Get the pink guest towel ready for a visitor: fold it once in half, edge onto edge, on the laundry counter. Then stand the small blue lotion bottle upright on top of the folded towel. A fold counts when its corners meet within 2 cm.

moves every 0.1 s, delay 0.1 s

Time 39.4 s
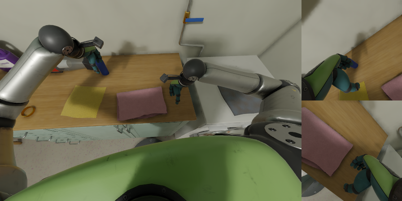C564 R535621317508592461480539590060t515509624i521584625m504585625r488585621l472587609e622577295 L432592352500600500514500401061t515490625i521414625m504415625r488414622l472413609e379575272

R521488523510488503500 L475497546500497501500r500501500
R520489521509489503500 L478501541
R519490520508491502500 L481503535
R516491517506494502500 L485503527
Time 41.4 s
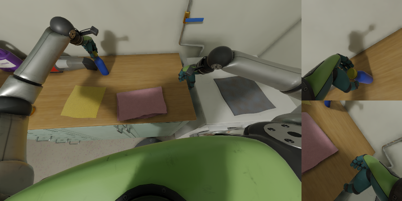C564 R548614332509598482457521588060t515509624i521584625m504585625r488585621l472587609e633564283 L417603380500600500518500402047t515484624i521422625m504422625r488421622l472419609e386577280

Lt500499500i500501500m500502500r500502500
Lt500495500i500505500m500505500r500505500l500504500
hold
Lt500496500i500505500m500505500r500505500l500504500
Lt500497500i500505500m500505500r500505500l500504500
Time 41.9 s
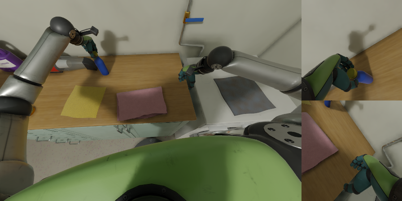C564 R548614332509598482457521588060t515509624i521584625m504585625r488585621l472587609e633564283 L417603380500600500518500402037t515479624i521427625m504427625r488426622l472423609e386577280

Lt500497500m500505500r500505500l500504500
Lt500497500i500504500m500505500r500505500l500504500
Lt500496500i500504500m500505500r500505500l500505500
Lt500496500i500504500m500505500r500505500l500505500
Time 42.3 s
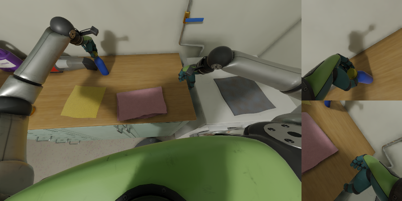C564 R548614332509598482457521588060t515509624i521584625m504585625r488585621l472587609e633564283 L417603380500600500518500402029t515477624i521432625m504433625r488432622l472428609e386577280

Lt500499500i500505500m500505500r500505500l500505500
Lt500495499i500502499m500501499r500505500l500507500
Lt501487497i500505498m500502498
Lt502479494i500508497m500503498
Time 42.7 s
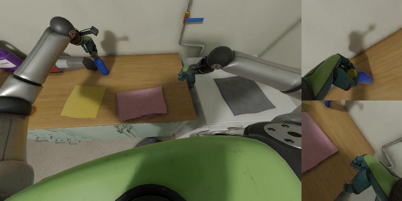C564 R548614332509598482457521588060t515509624i521584625m504585625r488585621l472587609e633564283 L417603380500600500518500402026t515475624i521434625m504435625r488439622l472436610e386577280

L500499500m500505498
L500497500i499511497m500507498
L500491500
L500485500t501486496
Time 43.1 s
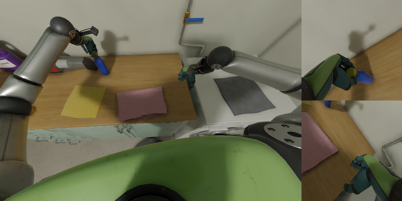C564 R548614332509598482457521588060t515509624i521584625m504585625r488585621l472587609e633564283 L417603380500600500518500402023t516472623i521434625m504435625r488439622l472437609e386577280

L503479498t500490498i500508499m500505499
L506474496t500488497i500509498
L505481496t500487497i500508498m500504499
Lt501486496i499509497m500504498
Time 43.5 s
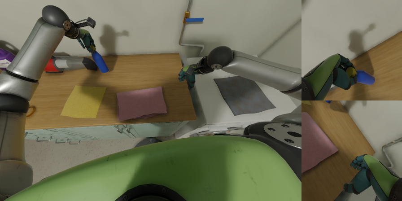C564 R548614332509598482458521588060t515509624i521584625m504585625r488585621l472587609e632564283 L418593379500600500518500402017t515469623i521436625m504438625r488439622l472437609e386573282

L500499500t501487496
Lt501486496i499512497m501507498r500503500l500503500
hold
L506497494t501485496
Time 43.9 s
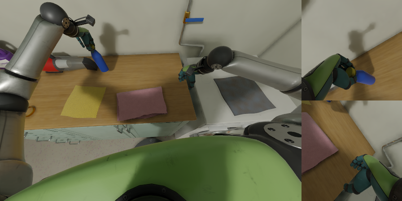C564 R548614332509598482457521588060t515509624i521584625m504585625r488585621l472587609e633564283 L418593378500600500518500402016t515469623i521437625m504439625r488442622l472440609e386573282

L514495487501500500500
L523493479501500501500
L531493473e497500497
L535494469501501502500
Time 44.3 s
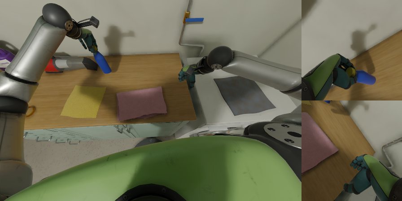C564 R548614332509598482457521588060t515509624i521584625m504585625r488585621l472587609e633564283 L426591372499600501518502402016t515469624i521437625m504439625r488442622l472440609e385574280

L537495467501502503500
L539497466501502503500
L539498466501501503500
L538499466500501503500
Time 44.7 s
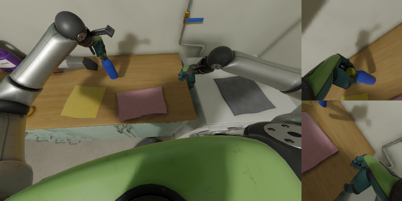C564 R548614332509598482458521588060t515509624i521584625m504585625r488585621l472587609e633564283 L443589356494600504516505401016t515469624i521437625m504439625r488442622l472440609e387575281

L539498466500502503500
L538498467501502502500e515500513
L538498467501501502500e513489516
L538498466500501502500e512475519
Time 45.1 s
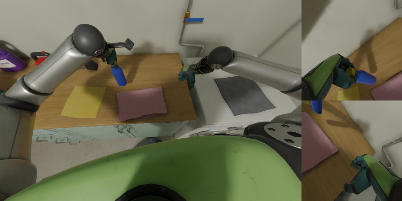C564 R548614332509598482457521588060t515509624i521584625m504585625r488585621l472587609e633564283 L460589341491599507514508401016t515469624i521437625m504439625r488442622l472440609e392575286

L539498466500501502500e514467522
L537498468e518464522
L534498470e521463521
L531501472e523465519
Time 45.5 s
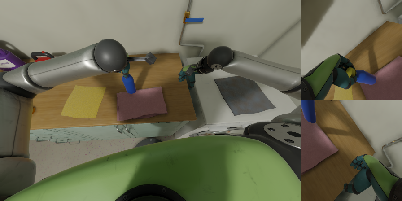C564 R548614332509598482458521588060t515509624i521584625m504585625r488585621l472587609e633564283 L476588327489599507512509401016t515469624i521437625m504439625r488442622l472440609e400560295

L527505476e523472516
L520512482e519480511
L513518488e513487507
L506520494e506490503
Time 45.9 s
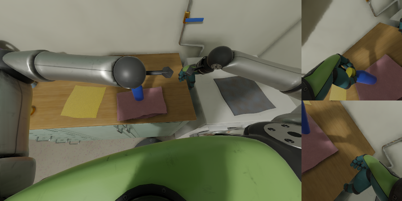C564 R548614332509598482457521588060t515509624i521584625m504585625r488585621l472587609e632564283 L484593319489599507513509401016t515469624i521437625m504439625r488442622l472440609e406552300

L502519498e503490502
L500514500e501491501
L500510500e501492501
L500505500e501495500
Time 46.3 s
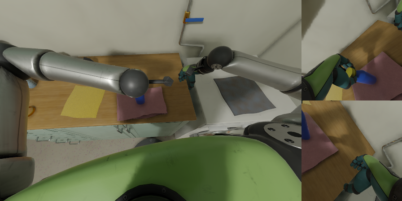C564 R548614332509598482457521588060t515509624i521584625m504585625r488585621l472587609e633564283 L485600318489599507512508401016t515469624i521437625m504439625r488442622l472440609e408548301

hold
hold
hold
L500500500
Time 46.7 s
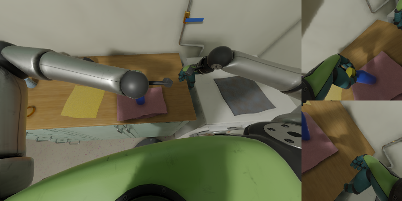C564 R548614332509598482457521588060t515509624i521584625m504585625r488585621l472587609e633564283 L485601318489599507512508401016t515469624i521437625m504439625r488442622l472440609e408547301

L500502500e502493501
L500503500e503489501
L500502500e503490501
L500502500e502494501
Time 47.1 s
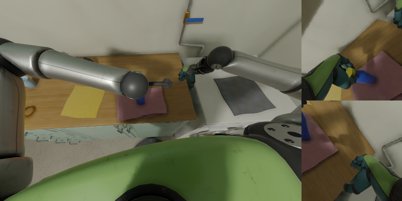C564 R548614332509598482458521588060t515509624i521584625m504585625r488585621l472587609e632564283 L485602319489599507512508401016t515469624i521437625m504439625r488442622l472440609e409544301

L500503500
L500504500
L500499500
hold
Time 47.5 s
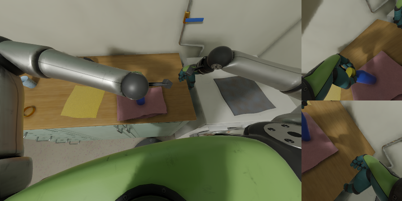C564 R548614332509598482457521588060t515509624i521584625m504585625r488585621l472587609e633564283 L485603319489599507512508401016t515469624i521437625m504439625r488442622l472440609e409543301

hold
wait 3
Lt501491498i499506498m500503499
Lt500499500i500501500m500501500
Lt500501500i500499500m500499500r500499500l500499500
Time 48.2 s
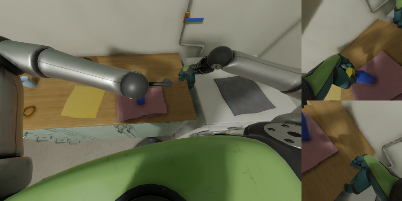C564 R548614332509598482457521588060t515509624i521584625m504585625r488585621l472587609e633564283 L485603319489599507512508401017t515470624i521437625m504439625r488442622l472440609e409543301

Lt500501500i500498500m500498500r500498500l500498500
Lt500501500i500498500m500498500r500497500l500497500
Lt500502500i500498500m500497500r500497500l500497500
Lt500508500i500493500m500490500r500488500l500489500
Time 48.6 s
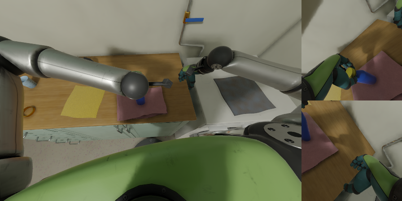C564 R548614332509598482457521588060t515509624i521584625m504585625r488585621l472587609e633564283 L485603319489599507512508401022t515472624i521434626m504436626r488440622l472437609e409543301

Lt500513500i500488500m500486500r500483500l500485500
Lt500517500i500484500m500486500r500479500l501481500
Lt500518500i500483500m500484500r500485500l500480499
Lt500513500i500487500m500486500r500486500l501485498
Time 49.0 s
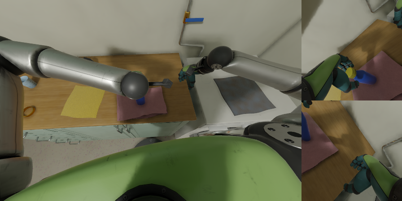C564 R548614332509598482457521588060t515509624i521584625m504585625r488585621l472587609e633564283 L485603319489599507512508401051t515487624i521420626m504421626r488420622l472419610e409543301

hold
Lt500503500
Ll500499500
hold
hold
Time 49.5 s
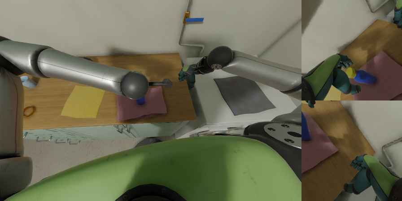C564 R548614332509598482457521588060t515509624i521584625m504585625r488585621l472587609e633564283 L485603319489599507512508401073t515497624i521410626m504409626r488409622l473408608e409543301

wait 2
L500499500
hold
L500496500
L500489500
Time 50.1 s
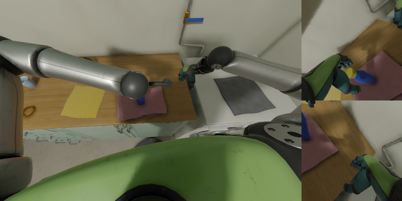C564 R548614332509598482457521588060t515509624i521584625m504585625r488585621l472587609e633564283 L485602319489599507512508401073t515497624i521410626m504409626r488409622l473408608e409543301

L498480499
L496470499e496472495
L487468498e487463487
L472474496499500499500e467474477
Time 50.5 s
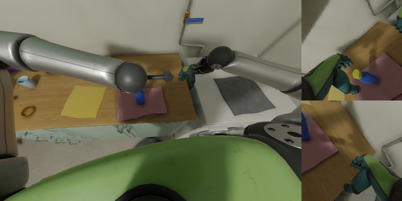C564 R548614332509598482457521588060t515509624i521584625m504585625r488585621l472587609e632564283 L482590318489599507512509401073t515497624i521410626m504409626r488409622l473408608e406532298

L459484494497500497500e451492467
L452490494497500495500e443502458
L453493494497500494500e444507453
L458495494497500495500e453511454
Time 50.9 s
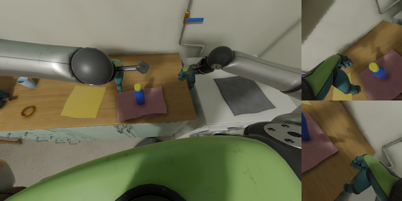C564 R548614332509598482457520588060t515509624i521584625m504585625r488585621l472587609e633564283 L464585316495600503512504401073t515497624i521410626m504409626r488409622l473408608e383532281

L463496495497499496500e463514458
L470498495
L479498497499500499500
L491499499
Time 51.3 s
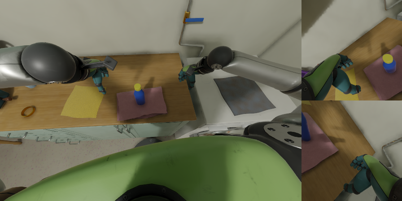C564 R548614332509598482457521588060t515509624i521584625m504585625r488585621l472587609e633564283 L451584314499600500513501401073t515497624i521410626m504409626r488409622l473408608e372536268

hold
hold
hold
hold
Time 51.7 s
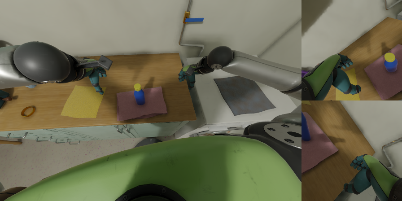C564 R548614332509598482458521588060t515509624i521584625m504585625r488585621l472587609e633564283 L450584313499600500513500401073t515497624i521410626m504409626r488409622l473408608e370536265

hold
hold
hold
hold
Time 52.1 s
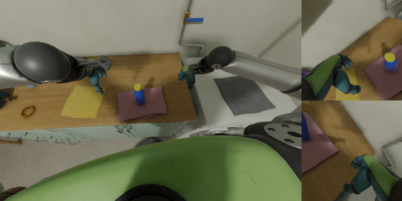C564 R548614332509598482457521588060t515509624i521584625m504585625r488585621l472587609e632564283 L450584313499600500513500401073t515497624i521410626m504409626r488409622l473408608e370536265

hold
